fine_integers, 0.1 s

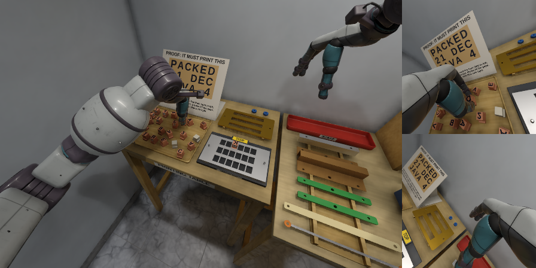R 685 -369 257, 0 0 -100, 100 0 0, 119, tips 21 -14 152, 30 130 154, 6 130 155. L 728 42 86, 1 0 -100, -99 12 -1, 4, tips 21 -41 153, 24 -76 154, 9 -55 79. Base. Head -3 46. Camera 243 -4 491, 70 -3 -72, -5 -100 0
68452,-36881,25718,22212,22207,-12,11900,2126,-1353,15192,2995,12959,15360,573,13020,15451,72830,4199,8622,-20809,23459,-84,392,2138,-4149,15292,2363,-7628,15444,905,-5532,7852,0,0,0,-496,7999

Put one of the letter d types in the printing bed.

68458,-36894,25726,22211,22210,6,11900,2126,-1344,15195,2996,12954,15362,572,13017,15452,70598,-97,8622,-19913,24308,8,0,2245,-5500,14910,2551,-6406,15076,902,-5533,7840,30,6,-2,-498,7999
